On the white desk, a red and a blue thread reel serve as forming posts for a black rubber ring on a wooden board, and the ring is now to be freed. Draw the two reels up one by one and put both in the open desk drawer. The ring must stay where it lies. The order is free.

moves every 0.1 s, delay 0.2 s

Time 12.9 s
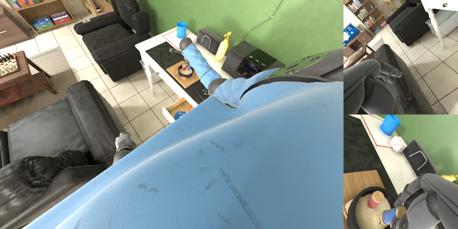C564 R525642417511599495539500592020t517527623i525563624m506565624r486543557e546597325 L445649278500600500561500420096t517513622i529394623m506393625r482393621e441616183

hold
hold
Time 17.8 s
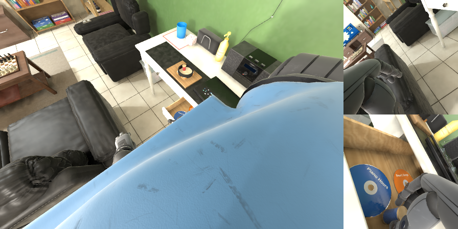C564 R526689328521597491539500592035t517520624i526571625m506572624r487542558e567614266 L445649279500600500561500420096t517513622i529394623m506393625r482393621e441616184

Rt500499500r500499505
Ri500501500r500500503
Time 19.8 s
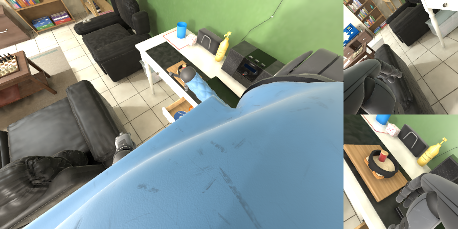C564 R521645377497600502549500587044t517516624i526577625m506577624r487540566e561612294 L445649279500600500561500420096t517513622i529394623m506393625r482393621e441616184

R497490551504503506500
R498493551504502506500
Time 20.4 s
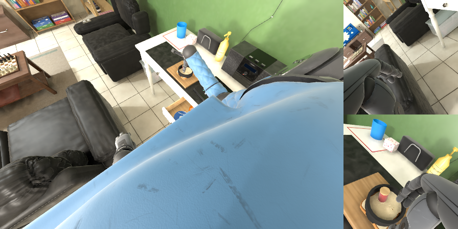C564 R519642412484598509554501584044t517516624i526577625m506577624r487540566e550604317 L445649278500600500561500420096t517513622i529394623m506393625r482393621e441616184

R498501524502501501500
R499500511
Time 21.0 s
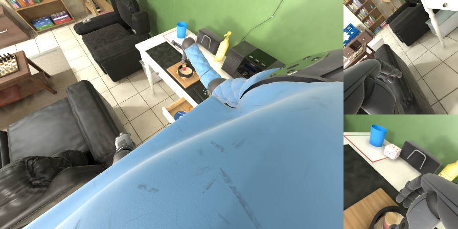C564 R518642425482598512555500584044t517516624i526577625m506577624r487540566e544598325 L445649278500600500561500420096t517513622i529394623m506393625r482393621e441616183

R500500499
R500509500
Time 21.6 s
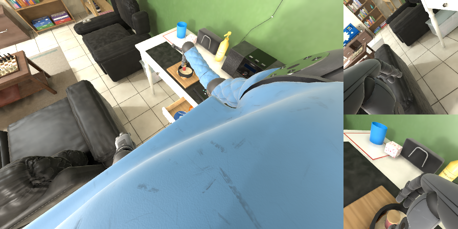C564 R519650426481598512555500584044t517516624i526577625m506577624r487540566e543597325 L445649278500600500561500420096t517513622i529394623m506393625r482393621e441616183

R499512499
R498506499
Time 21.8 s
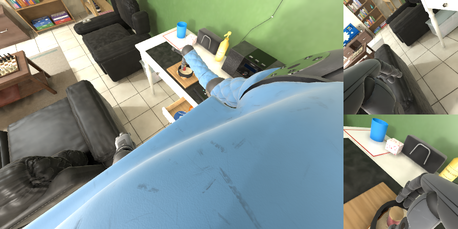C564 R519655426481598512555500584044t517516624i526577625m506577624r487540566e542597326 L445649278500600500561500420096t517513622i529394623m506393625r482393621e441616183

hold
hold
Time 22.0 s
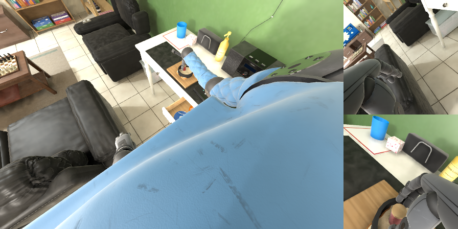C564 R518656426481597512555500584044t517516624i526577625m506577624r487540566e541597326 L445649278500600500561500420096t517513622i529394623m506393625r482393621e441616183

hold
hold
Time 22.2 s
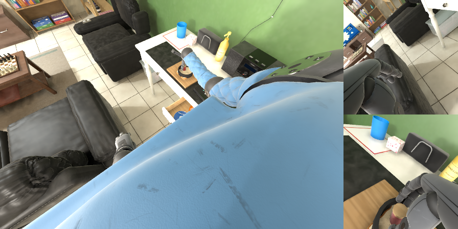C564 R518656426481597512555500584044t517516624i526577625m506577624r487540566e541597326 L445649278500600500561500420096t517513622i529394623m506393625r482393621e441616183

hold
hold
R500497498
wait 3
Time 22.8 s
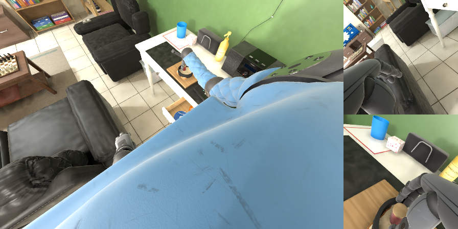C564 R518656426481597512555500584044t517516624i526577625m506577624r487540566e541597326 L445649278500600500561500420096t517513622i529394623m506393625r482393621e441616183

Rt500505500i499494500m500495500
hold
Rt500505500i499494500m500495500
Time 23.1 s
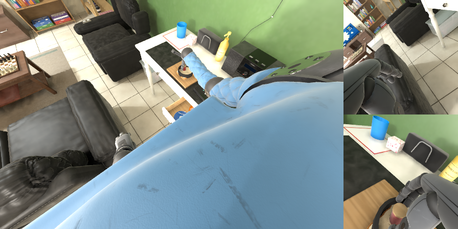C564 R518656426481597512555500584042t517517624i526576625m506576624r487540566e541597326 L445649278500600500561500420096t517513622i529394623m506393625r482393621e441616183

Rt500504500i499494500m500495500
Rt500504500i499494500m500495500
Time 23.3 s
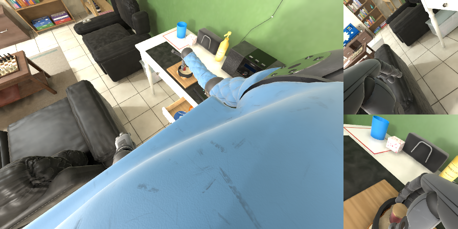C564 R518656426481597512555500584034t517521624i526571625m506572624r487540566e541597326 L445649278500600500561500420096t517513622i529394623m506393625r482393621e441616183

Rt500504500i499494500m500495500
Rt500504500i499493500m500495500
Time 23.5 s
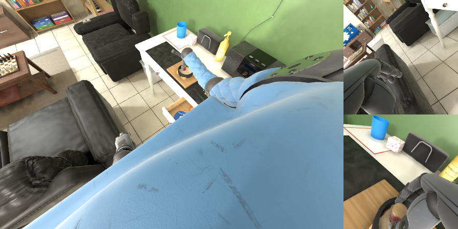C564 R518656426481597512555500584029t517523624i525568625m506569624r487540566e541597326 L445649278500600500561500420096t517513622i529394623m506393625r482393621e441616183

Rt500504500i500496500m500495500
Rt500499500i500499499m500495500
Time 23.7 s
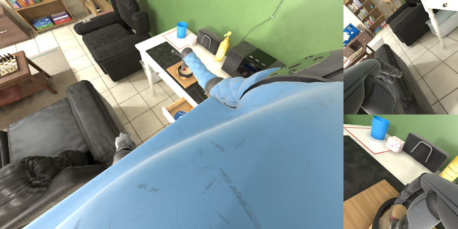C564 R518656426481597512555500584025t517524624i525565625m506567624r487540566e541597326 L445649278500600500561500420096t517513622i529394623m506393625r482393621e441616183

R499497499m500495500
R499495499t501506498i499494498m500499499
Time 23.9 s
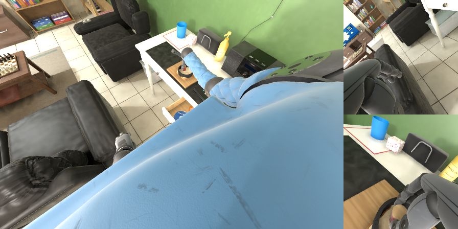C564 R518656426481597512555500584024t516524624i525564625m506564625r487540566e541597326 L445649278500600500561500420096t517513622i529394623m506393625r482393621e441616183

R500494499t501513498i499492499m500498499r500500497
R500494499
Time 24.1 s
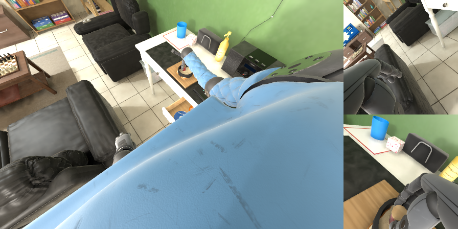C564 R518655426481597512555500584024t516523624i525564624m506563625r487540566e541597326 L445649278500600500561500420096t517513622i529394623m506393625r482393621e441616183

R500495499m500498499r500500497
R500495499i499492498r500500497
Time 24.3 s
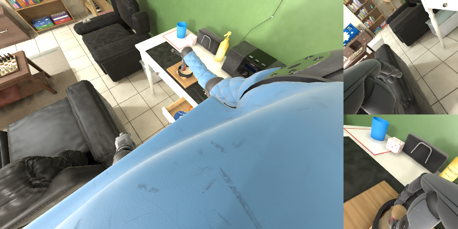C564 R518654426481598512555500584022t516525624i525564625m506563625r487540564e542597326 L445649278500600500561500420096t517513622i529394623m506393625r482393621e441616183

R500494499i499491497m500497498r500500497
R499494499
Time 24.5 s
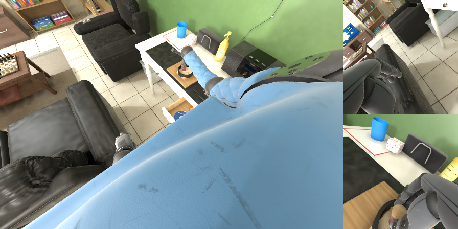C564 R518653426481597512555500584022t516525624i525564626m506563624r487540563e542597326 L445649278500600500561500420096t517513622i529394623m506393625r482393621e441616183

R499494499r500500497
R500494500
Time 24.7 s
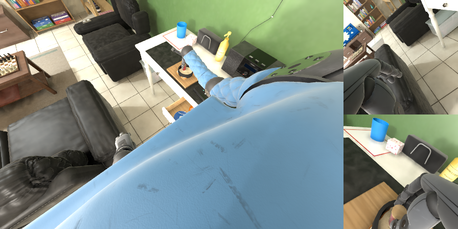C564 R518653426481597512555500584022t516525624i525563625m506563624r487540561e542597326 L445649278500600500561500420096t517513622i529394623m506393625r482393621e441616183

R500494500
R500494500m500498500r500501498
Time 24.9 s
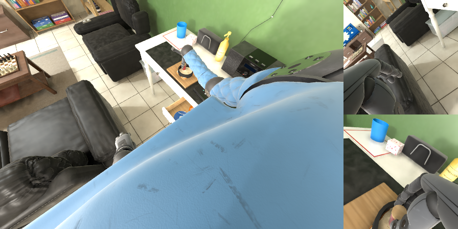C564 R518652426481597512555500583022t516525624i525563625m506563624r487540559e542597326 L445649278500600500561500420096t517513622i529394623m506393625r482393621e441616183

R500494500
R500493500
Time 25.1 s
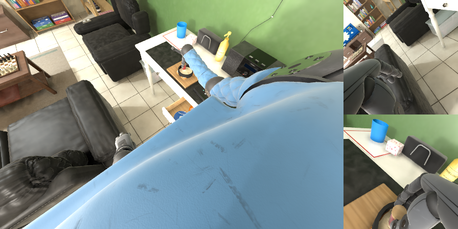C564 R518651427481597512555500584022t516525624i525563625m506563624r487540559e542596326 L445649278500600500561500420096t517513622i529394623m506393625r482393621e441616183

R500493499t503511497r500501499
R500492499
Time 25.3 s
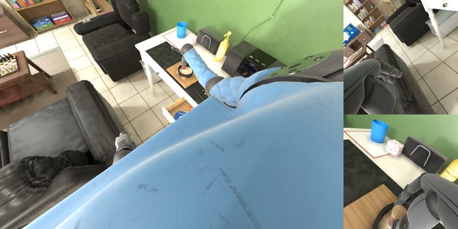C564 R518650427481597512555500584022t516525624i525563625m506563624r487541558e542596326 L445649278500600500561500420096t517513622i529394623m506393625r482393621e441616183

R501490498t503512497r500501499
R501487498t502513497i499490497m500497499r500501499
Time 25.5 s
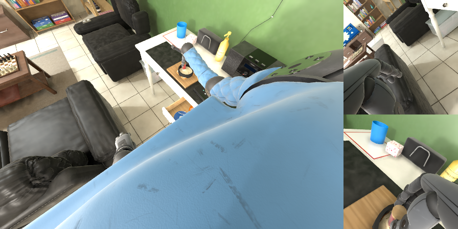C564 R518649427481597512555500584022t516525624i525563625m506563624r487542557e542596326 L445649278500600500561500420096t517513622i529394623m506393625r482393621e441616183

R500486498t502515497
R499486498e504498502
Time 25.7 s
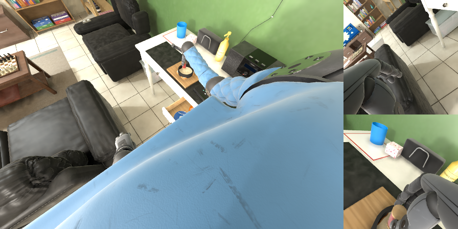C564 R518646427481597512555500584021t516525624i525563625m506563624r486542557e543597326 L445649278500600500561500420096t517513622i529394623m506393625r482393621e441616183

R499486498
R500487498
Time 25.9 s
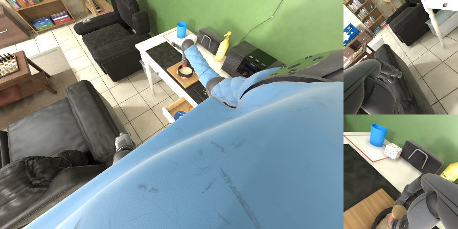C564 R518643427482597512555500583021t516525624i525564625m506563624r486543556e544596326 L445649278500600500561500420096t517513622i529394623m506393625r482393621e441616183

R500491498
R500494499
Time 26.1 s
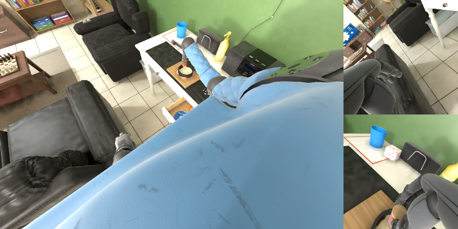C564 R518641427481597512555500583021t516525624i525564625m506563624r486543556e544596327 L445649278500600500561500420096t517513622i529394623m506393625r482393621e441616183

hold
hold
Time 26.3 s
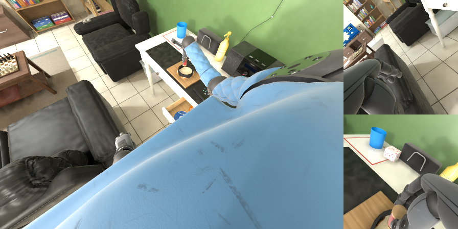C564 R518640427481597512555500584021t516525624i525564625m506563624r486543556e544596327 L445649278500600500561500420096t517513622i529394623m506393625r482393621e441616183

hold
R498496487
R495495474500502500500
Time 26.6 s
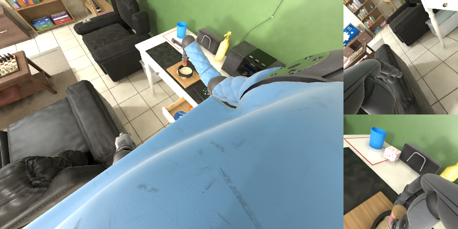C564 R518640427481597512555500584021t516525624i525564625m506563624r486543556e544596327 L445649278500600500561500420096t517513622i529394623m506393625r482393621e441616183

R491497462501504501500
R489500455501505501500
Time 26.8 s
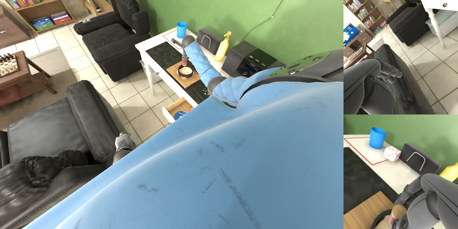C564 R518640423482598512555500583021t516525624i525564625m506563624r486543556e546599323 L445649278500600500561500420096t517513622i529394623m506393625r482393621e441616183

R490504451501505501500
R490506449501506501500
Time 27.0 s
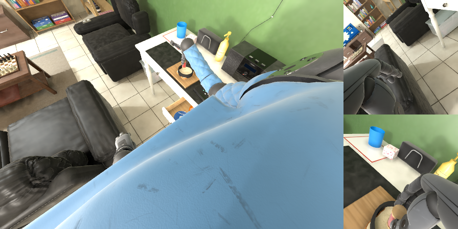C564 R515640412481597514559500581021t516525624i525564625m506563624r486543556e547605316 L445649278500600500561500420096t517513622i529394623m506393625r482393621e441616183

R490508449501506501500
R489509450501507501500e501515464
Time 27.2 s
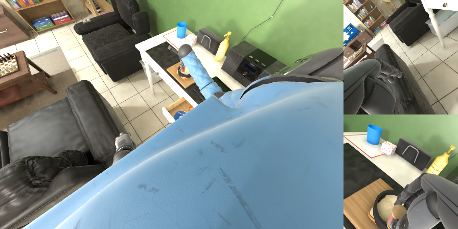C564 R513641401481597516563499578021t516525624i525564625m506563624r486543556e547609307 L445649278500600500561500420096t517513622i529394623m506393625r482393621e441616184

R489510449501507501500e506511468
R489509447500507501500e511507471
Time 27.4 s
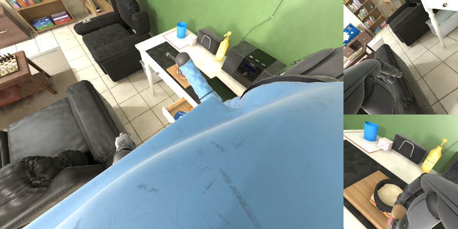C564 R511643393481597518565499576021t516525624i525564625m506563624r486543556e548613299 L445649279500600500561500420096t517513622i529394623m506393625r482393621e441616184

R489509447500507501500e513505476
R488511448501507502500e514503480
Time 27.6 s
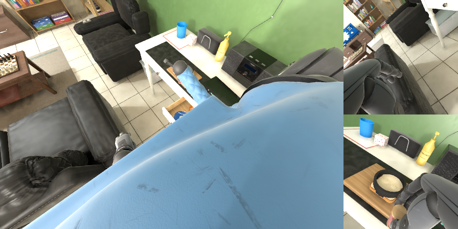C564 R509645382481596520569499572021t516525624i525564625m506563624r486543556e551614292 L445649279500600500561500420096t517513622i529394623m506393625r482393621e441616184

R490522453501507502500e511503480
R493533461501507501500e508502483
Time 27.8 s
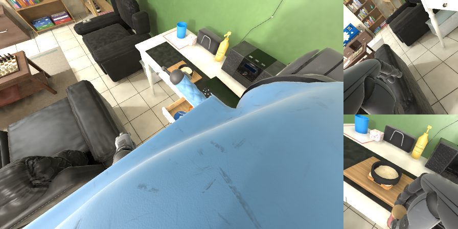C564 R506647370481596521573499568021t516525624i525564625m506563624r486543556e554615287 L445649279500600500561500420096t517513622i529394623m506393625r482393621e441616184

R496541475500505501500e504500492
R498543489500504501500
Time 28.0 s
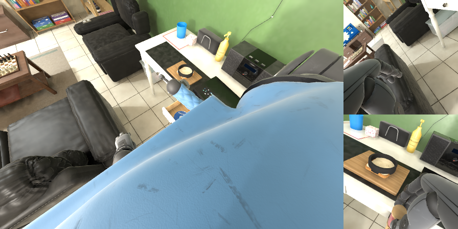C564 R504653361481595523577500564021t516525624i525564625m506563624r486543556e556616283 L445649279500600500561500420096t517513622i529394623m506393625r482393621e441616184

R499543496e495501500
R499542496e499499510
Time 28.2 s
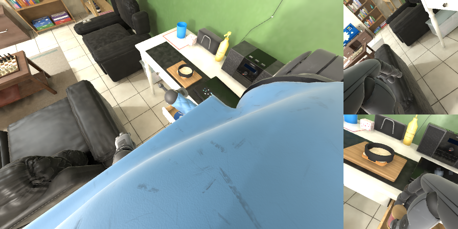C564 R504663357482595524579500561021t516526624i525564625m506563624r486543556e555616282 L445649279500600500561500420096t517513622i529394623m506393625r482393621e441616184

R500537498t503514497i499489497
R500532498e493500506
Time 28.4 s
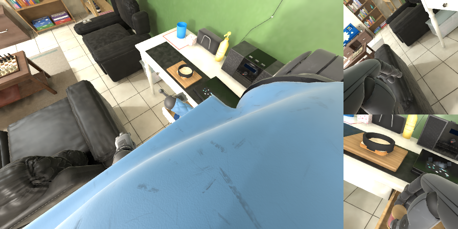C564 R503673356482595525580500560021t516526624i525564625m506563624r486543556e555616284 L445649279500600500561500420096t517513622i529394623m506393625r482393621e441616184

R499523499
R500515500
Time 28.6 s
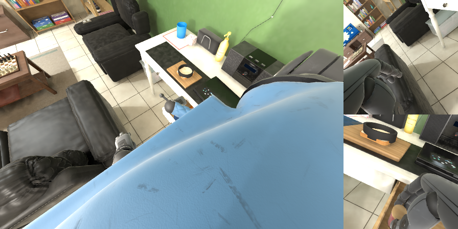C564 R503681356482595525580500560021t516526624i525564625m506563624r486543556e553616285 L445649279500600500561500420096t517513622i529394623m506393625r482393621e441616184

R500512499
R500510499
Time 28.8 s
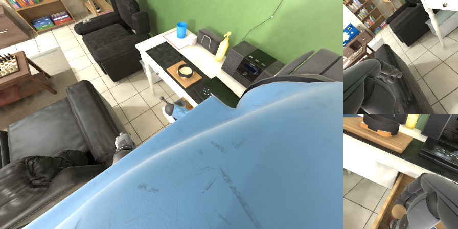C564 R503686356481595525580500560021t516526624i525564625m506563624r486543556e552616286 L445649279500600500561500420096t517513622i529394623m506393625r482393621e441616184

hold
hold
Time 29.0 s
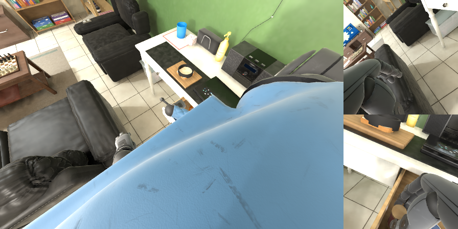C564 R503689356481595524580500560021t516526624i525564625m506563624r486543556e551616286 L445649279500600500561500420096t517513622i529394623m506393625r482393621e441616184

R501500499
hold
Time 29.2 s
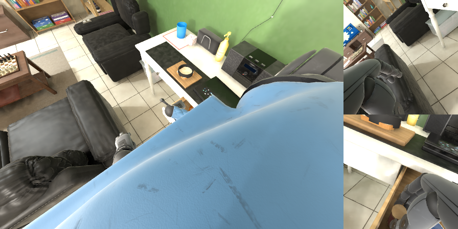C564 R503689356481595525580500560021t517526624i525564625m506563624r486543556e551616286 L445649279500600500561500420096t517513622i529394623m506393625r482393621e441616184

Rt501510497i499491497m500499499
Rt500504499i500497499m500499500
Rt500499500i500501500m500501500
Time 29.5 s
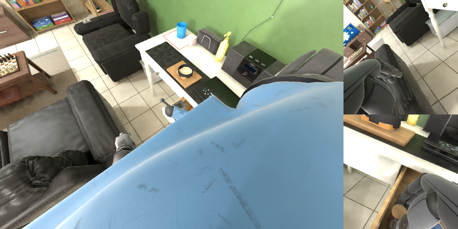C564 R503689356481595525580500560021t517525624i525564625m506563624r486543556e551616286 L445649279500600500561500420096t517513622i529394623m506393625r482393621e441616184

Rt500499500i500502500m500502500
Rt500498500i500502500m500503500
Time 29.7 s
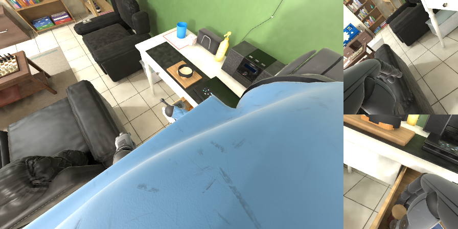C564 R503690356481595525580500560023t516524624i525564625m506563624r486543556e551616286 L445649279500600500561500420096t517513622i529394623m506393625r482393621e441616184

Rt500498500i500502500m500503500
Rt501495500i501507500m500506500r500499502
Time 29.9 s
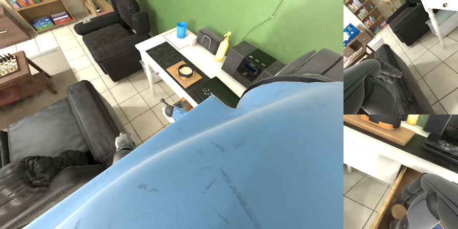C564 R503690356481595524580500560025t516523624i525566625m506564624r486543556e551616286 L445649279500600500561500420096t517513622i529394623m506393625r482393621e441616184

Rt501491500i501512500m500511501r500499505
Rt500494500r500498508
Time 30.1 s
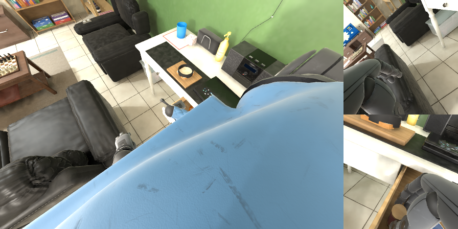C564 R503690356481595524580500560029t516522624i525567625m506567624r486542556e551616286 L445649279500600500561500420096t517513622i529394623m506393625r482393621e441616184

Rt500497500i501506499m500507500r500498506
Rr500499505
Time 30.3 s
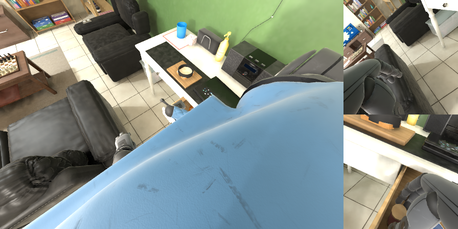C564 R503690356481595524580500560042t517516624i526576625m506574625r487541561e551616286 L445649279500600500561500420096t517513622i529394623m506393625r482393621e441616184

Rr500500503
R500497500
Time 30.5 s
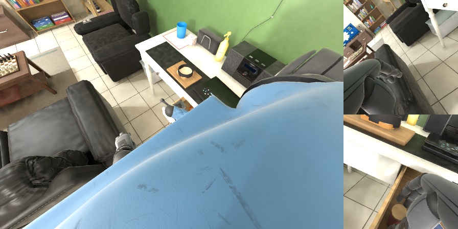C564 R503690356481595524580500560044t517516624i526577625m506576624r487540564e551616286 L445649279500600500561500420096t517513622i529394623m506393625r482393621e441616184

R500489500
R500480500r500500501
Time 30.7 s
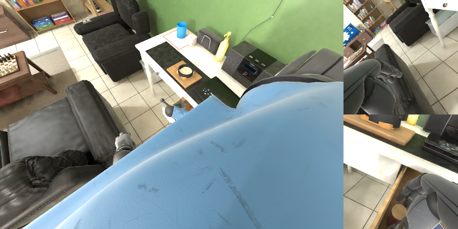C564 R503689356481595524580500560045t517516624i526577624m506577624r487540566e551616286 L445649279500600500561500420096t517513622i529394623m506393625r482393621e441616184

R500471501
R500464501e510499502
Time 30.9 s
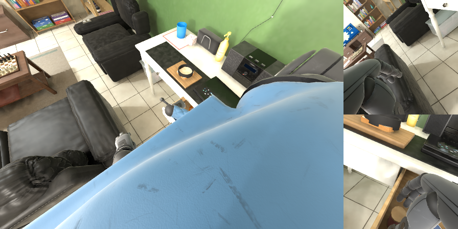C564 R503685356481595524580500560045t517516624i526577624m506577624r487540566e552616285 L445649279500600500561500420096t517513622i529394623m506393625r482393621e441616184

R500458500
R500454499
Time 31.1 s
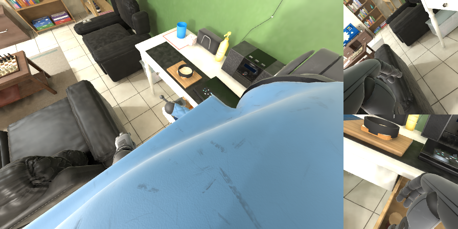C564 R503678357481595525580500560045t517516624i526577624m506577624r487540567e555615285 L445649279500600500561500420096t517513622i529394623m506393625r482393621e441616184

R500455498
R500461498e503499504
